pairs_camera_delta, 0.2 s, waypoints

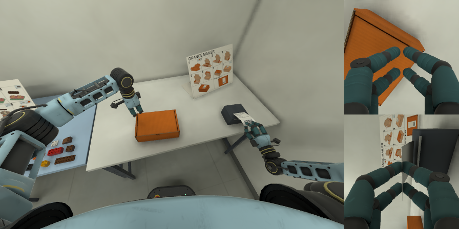R 431 54 635, -16 -79 59, 0 59 80, 0, tips 19 -4 130, 19 6 131, -19 6 130, -19 -4 130. L -198 -12 632, 0 59 80, -61 -64 47, 3, tips 19 10 131, 19 -10 131, -19 -10 131, -19 10 131. Base. Head -4 54. Camera 654, 0 -59 -81

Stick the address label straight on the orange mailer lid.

R: position x=+4 y=-8 z=-42 rotation rx=+0.3 ry=-0.2 rz=-0.2 thumb thumb_x=+0 thumb_y=+21 thumb_z=-13 index index_x=+0 index_y=-32 index_z=-24 middle middle_x=+0 middle_y=-31 middle_z=-22 ring ring_x=+0 ring_y=+30 ring_z=-22 | L: position x=+0 y=+0 z=+0 grip=-1 index index_x=+0 index_y=+0 index_z=+0 middle middle_x=+0 middle_y=+0 middle_z=+0 ring ring_x=+0 ring_y=+0 ring_z=+0 | base forward=+0 left=+0 turn_left=+0.0
